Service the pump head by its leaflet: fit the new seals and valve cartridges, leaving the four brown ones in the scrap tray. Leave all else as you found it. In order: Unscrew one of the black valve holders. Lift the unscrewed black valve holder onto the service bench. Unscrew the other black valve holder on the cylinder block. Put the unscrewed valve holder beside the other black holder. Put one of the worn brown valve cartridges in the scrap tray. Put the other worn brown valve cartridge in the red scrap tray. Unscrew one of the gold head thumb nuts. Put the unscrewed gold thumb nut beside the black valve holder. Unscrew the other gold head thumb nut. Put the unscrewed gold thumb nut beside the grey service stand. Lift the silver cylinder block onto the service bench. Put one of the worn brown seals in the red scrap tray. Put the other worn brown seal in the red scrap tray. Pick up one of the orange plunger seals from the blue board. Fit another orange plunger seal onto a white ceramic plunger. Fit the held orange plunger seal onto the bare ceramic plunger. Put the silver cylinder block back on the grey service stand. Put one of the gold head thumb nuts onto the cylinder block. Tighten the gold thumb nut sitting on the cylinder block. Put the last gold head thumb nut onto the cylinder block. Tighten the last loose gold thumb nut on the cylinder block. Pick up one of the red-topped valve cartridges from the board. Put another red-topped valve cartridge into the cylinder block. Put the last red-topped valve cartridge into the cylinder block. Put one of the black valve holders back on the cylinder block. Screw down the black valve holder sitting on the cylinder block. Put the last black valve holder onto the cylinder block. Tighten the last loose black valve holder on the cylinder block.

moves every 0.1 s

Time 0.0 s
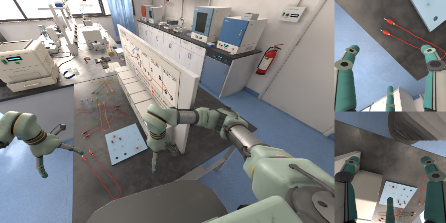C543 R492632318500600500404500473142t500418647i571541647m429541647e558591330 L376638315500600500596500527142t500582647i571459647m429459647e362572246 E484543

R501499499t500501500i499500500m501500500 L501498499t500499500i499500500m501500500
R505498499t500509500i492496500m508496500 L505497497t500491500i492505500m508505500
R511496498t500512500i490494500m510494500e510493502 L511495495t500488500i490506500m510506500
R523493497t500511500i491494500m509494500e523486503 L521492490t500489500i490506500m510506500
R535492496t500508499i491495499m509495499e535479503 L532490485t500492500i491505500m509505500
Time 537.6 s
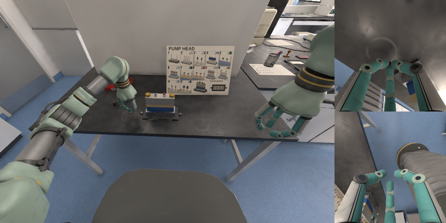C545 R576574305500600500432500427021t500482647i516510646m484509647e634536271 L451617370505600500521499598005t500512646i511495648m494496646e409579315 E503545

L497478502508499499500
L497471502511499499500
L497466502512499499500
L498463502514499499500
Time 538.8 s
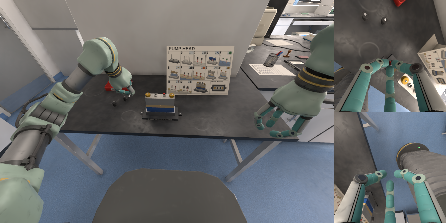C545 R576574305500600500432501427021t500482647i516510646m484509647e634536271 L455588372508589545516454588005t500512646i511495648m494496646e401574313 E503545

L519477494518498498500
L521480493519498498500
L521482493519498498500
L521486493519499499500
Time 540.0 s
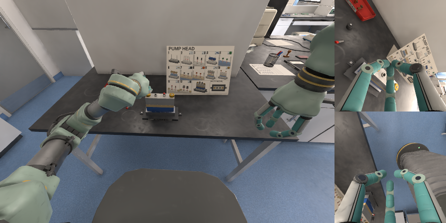C545 R576574305500600500432500427021t500482647i516510646m484509647e634536271 L475577369507544589508410544003t500512646i509494647m495497645e413592312 E503545

L518506497521498498500
L518508498522498498500
L518509498522498498500
L516509498520498498500
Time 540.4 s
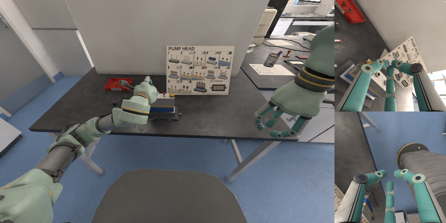C545 R576574305500600500432500427021t500482647i516510646m484509647e634536271 L481580369505522597505403522003t500512646i509494647m495497645e415599309 E503545

L514508498517499499500
L511506498513499499500
L508504498510500499500
hold
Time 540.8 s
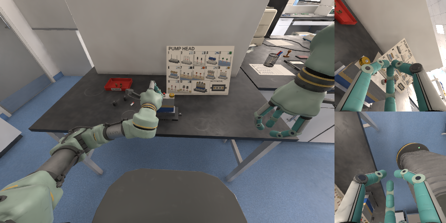C545 R576574305500600500432500427021t500482647i516510646m484509647e634536271 L485582369504506600504400506003t500512646i509494647m495497645e417602307 E503545

hold
hold
L499499499501500500500
hold
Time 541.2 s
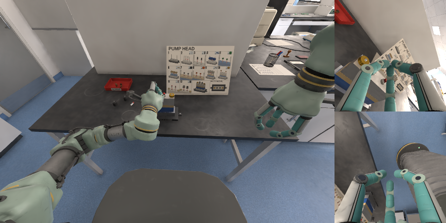C545 R576574305500600500432500427021t500482647i516510646m484509647e634536271 L486582369504503600503400503003t500512646i509494647m495497645e416603307 E503545

hold
hold
L496497501498500501500t500504495i510494486m487492488
L493495503496500501500t500510487m486492488
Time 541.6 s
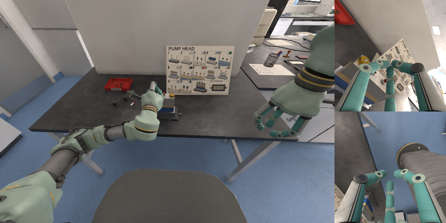C545 R576574305500600500432500427021t500482647i516510646m484509647e634536271 L486582369504503600504400503004t500512645i509494645m494496643e416602307 E503545

L488493506493501502500i510495488
L484492508490502502500m493496496
L479491512486503503500
L476491514483503503500
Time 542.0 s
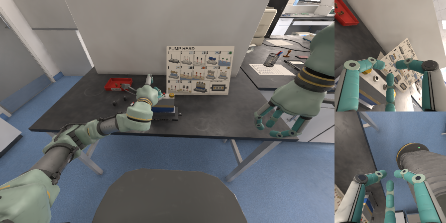C545 R576574305500600500432500427021t500482647i516510646m484509647e634536271 L480580372506516599507401515027t500522633i519489633m481489633e413598308 E503545

L474491515482503504500
L474493516481504504500t500500499
L474496516481504505500
L475500516480504504500
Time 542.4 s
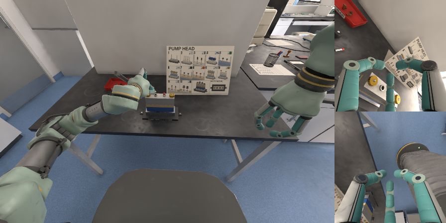C545 R576574305500600500432500427021t500482647i516510646m484509647e634536271 L472579378509536593513407535027t500522632i519489633m481489632e405588310 E503545

L475503515480504504500
L475506515479504504500
L475508514479504505500
L476509514479504505500
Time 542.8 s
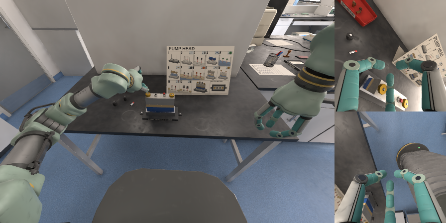C545 R576574305500600500432501427021t500482647i516510646m484509647e634536271 L465583382510557582519418555027t500522632i519489633m481489632e400579310 E503545

L477510513480504504500
L478511513480504504500
L479512513480504504500
L480513514480504505500
